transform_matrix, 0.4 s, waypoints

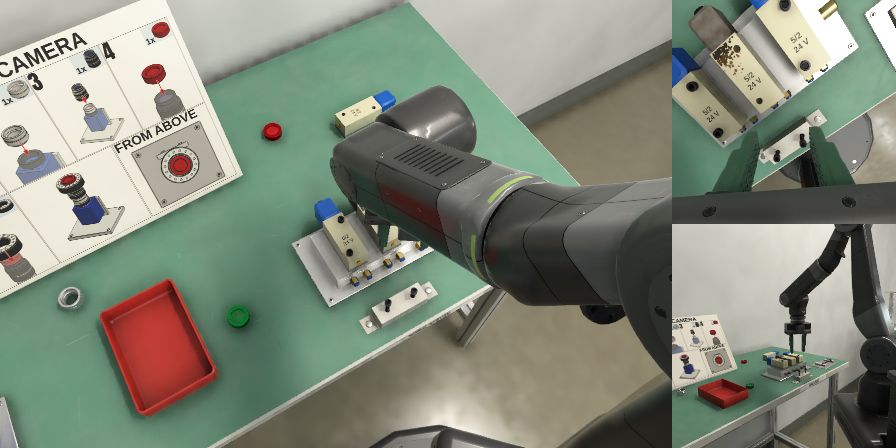R 368 232 941, 0 0 -100, 20 -98 0, 44. Base. Camera 25 233 1594, 46 12 -88, 25 -97 -1
matrix: 0.979 0.202 0.001 0.368 0.202 -0.979 -0.003 0.232 0.000 0.003 -1.000 0.941; gripper: 0.044
base: 0.000 0.000 0.000

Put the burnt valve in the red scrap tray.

matrix: 0.755 0.655 0.001 0.421 0.655 -0.755 -0.003 0.276 -0.001 0.003 -1.000 0.926
